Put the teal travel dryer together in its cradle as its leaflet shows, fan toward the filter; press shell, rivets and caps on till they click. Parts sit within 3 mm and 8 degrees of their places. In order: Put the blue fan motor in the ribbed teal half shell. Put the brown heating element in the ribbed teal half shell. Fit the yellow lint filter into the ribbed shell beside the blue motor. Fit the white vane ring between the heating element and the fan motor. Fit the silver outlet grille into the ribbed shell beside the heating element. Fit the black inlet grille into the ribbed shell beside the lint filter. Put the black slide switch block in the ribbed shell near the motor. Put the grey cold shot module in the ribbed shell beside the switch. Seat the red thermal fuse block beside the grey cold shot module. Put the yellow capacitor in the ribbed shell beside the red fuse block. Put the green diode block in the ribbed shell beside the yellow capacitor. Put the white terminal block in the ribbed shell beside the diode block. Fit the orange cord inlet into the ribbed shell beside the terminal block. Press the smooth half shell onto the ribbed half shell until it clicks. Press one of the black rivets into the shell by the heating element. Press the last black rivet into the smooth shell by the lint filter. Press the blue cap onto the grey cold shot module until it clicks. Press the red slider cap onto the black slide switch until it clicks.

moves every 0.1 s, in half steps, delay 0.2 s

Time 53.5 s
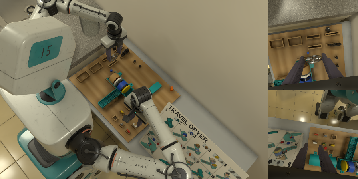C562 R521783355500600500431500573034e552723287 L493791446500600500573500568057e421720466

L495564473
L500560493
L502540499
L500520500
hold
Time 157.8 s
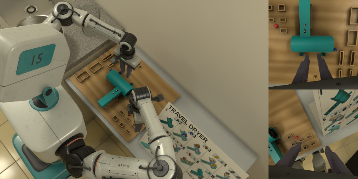C562 R521783355500600500514500401079e536697284 L508798427500600499419500558026e439720452

L475500523500462500500
L475500523500464500500
L473500521500464500500
L475500523500464500500
L475500523501464502500e475490510
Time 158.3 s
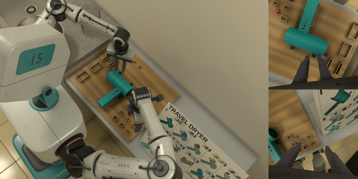C562 R521784355500600500514500401079e536697284 L501798433500600499403501526026e432719457

L473502521501462502500e477490509
L475504520500462500500e475494510
L475506520500464500500
L475520520500470500500
L477540519500482500500
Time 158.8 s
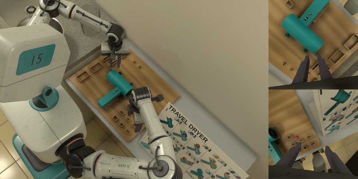C562 R521784355500600500514500401079e536697284 L494798439500600500400500490026e424717461

L485550513500492500500
L493546505
L498530501
L500512500
hold
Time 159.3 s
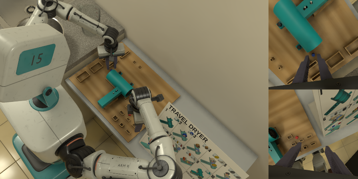C562 R521783355500600500514500401079e536697284 L490809442500600500402500478026e420721463

hold
L500502500
L500512500
L500524500
L500526500
L500524500e506504498
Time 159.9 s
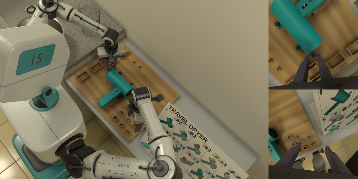C562 R521783355500600500514500401079e536697284 L490811442500600500402500478026e420723463

L500520500
L500514500
L500508500
hold
hold
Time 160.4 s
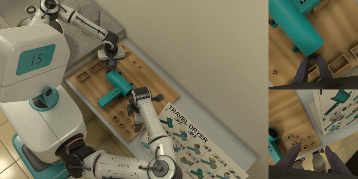C562 R521783355500600500514500401079e536697284 L490817442500600500402500478026e422725463

L502500499498498501474
hold
L500500500500500500500
hold
hold
hold
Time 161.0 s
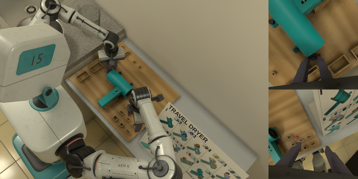C562 R521783355500600500514500401079e536697284 L490817442500600499403500478020e422725463

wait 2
L500478500
L500454500
L500432500
L500424497501502502500
L500434490501512502500
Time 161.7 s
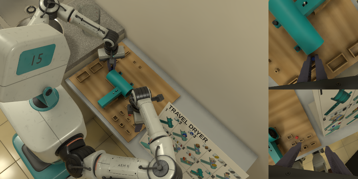C562 R521783355500600500514500401079e536697284 L490812442500600500403500478012e421723463

L502454479498524501500e503474493
L503472473498530501500
L502484469500534500500
L503492466500534500500
L505496465498534501500
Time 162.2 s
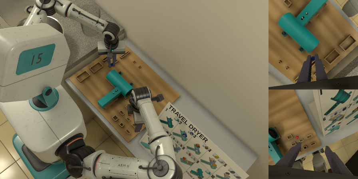C562 R521783355500600500514500401079e536697284 L491797438500600500400500493012e421716462

L506498467498534501500
L504498468500536500500
L503500466500536500500
L502502464498534501500
L503502466498534501500
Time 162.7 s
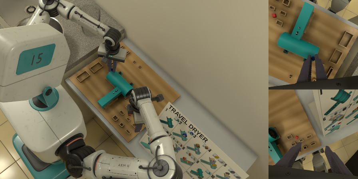C562 R521784355500600500514500401079e536697284 L492795429499600500403500526012e425716460

L504500468499534498500e515494490
L505500465499534498500
L505498465500534500500
L503500463498534501500
L502500462498532501500
